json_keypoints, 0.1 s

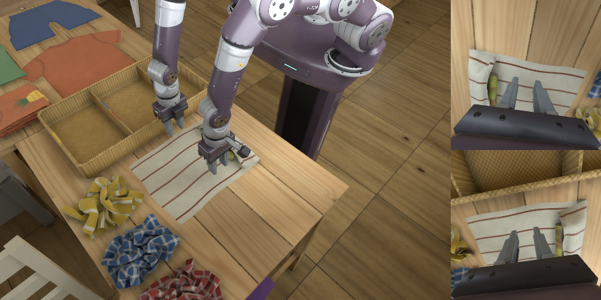R 445 -130 92, 0 0 -100, -100 0 0, 32. L 444 74 91, -1 0 -100, 100 -1 -1, 32. Base. Camera 778 462 831, -42 -44 -79, -72 69 -1
{"right": {"points": [444.9, -130.1, 212.0, 470.7, -129.8, 92.0, 418.8, -130.0, 92.0]}, "left": {"points": [444.2, 73.6, 211.1, 469.7, 73.9, 91.0, 417.5, 74.2, 91.2]}, "base": [0.0, 0.0, 0.000]}

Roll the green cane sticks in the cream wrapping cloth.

{"right": {"points": [445.7, -130.5, 211.5, 471.5, -130.3, 91.5, 419.6, -130.4, 91.6]}, "left": {"points": [442.7, 71.9, 210.6, 468.1, 72.2, 90.5, 415.9, 72.5, 90.8]}}
